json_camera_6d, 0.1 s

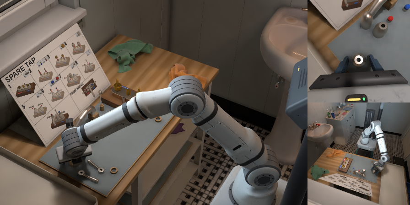R -282 197 1529, -19 36 91, 93 -24 28, 63. Base. Camera 1215, 1 -74 -67
{"arm": {"position": [-0.282, 0.197, 1.529], "rotation": [-0.323, -0.901, 0.288, 0.928, -0.242, 0.284], "gripper": 0.063}, "base": [0.000, 0.000, 0.000]}

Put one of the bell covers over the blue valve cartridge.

{"arm": {"position": [-0.282, 0.198, 1.530], "rotation": [-0.323, -0.901, 0.289, 0.928, -0.242, 0.285], "gripper": 0.063}, "base": [0.000, 0.000, 0.000]}
